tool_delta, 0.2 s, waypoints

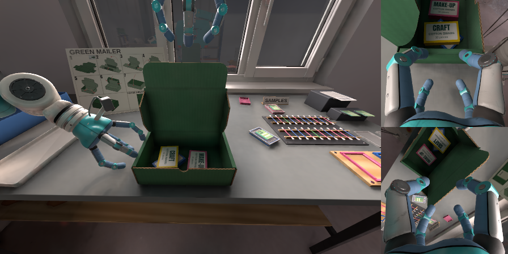R -2 -4 292, -4 99 11, 2 -11 99, 61, tips 0 -41 123, 34 0 122, 0 34 122, -33 0 122. L -158 247 242, 70 71 0, 50 -50 -71, 66, tips 0 40 123, 43 0 123, 0 -39 123, -40 0 123. Base. Head 0 35. Camera 1042, 0 57 82, 100 0 0

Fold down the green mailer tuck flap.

R510539522506497500502t500501500i506500501m500506501r494500501 L494498507501498499500t500499500i489500500m500500500r499500500 B500500500
